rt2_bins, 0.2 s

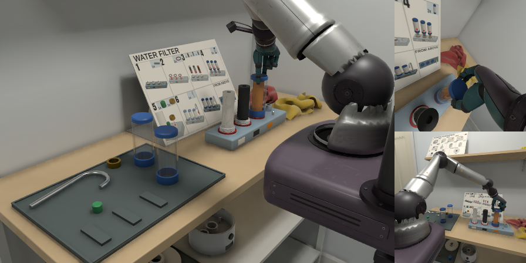R 482 -383 177, 1 1 -100, 39 -92 -1, 48, tips 15 14 125, 25 78 125, 6 78 125, -10 42 56, -22 42 51. Base. Camera -124 648 484, 60 -70 -39, -76 -65 0

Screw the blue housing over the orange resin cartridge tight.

0 128 128 128 129 128 128 166 128 128 128 128 128 128 128 128 128 128 128 128 128 128 128 128 128 128
